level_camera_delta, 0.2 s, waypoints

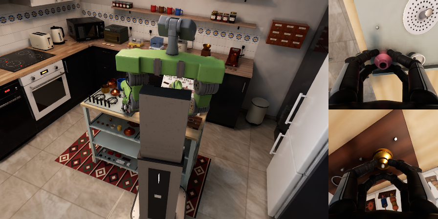R 149 1049 1476, 0 100 0, -65 -1 76, 16, tips 18 -17 145, 18 16 144, -18 5 142, -18 -5 142. L -261 1079 1491, 0 100 0, 50 0 86, 16, tips 19 15 145, 18 -17 146, -18 -17 146, -18 16 145. Base. Camera 1109, 3 58 82, 100 -6 0

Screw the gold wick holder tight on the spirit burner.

R505511487500586500486t501530484i500460477m500472482r500528482 L500500501500500500485t499491496i505513495m505512496r505486494 B500500500
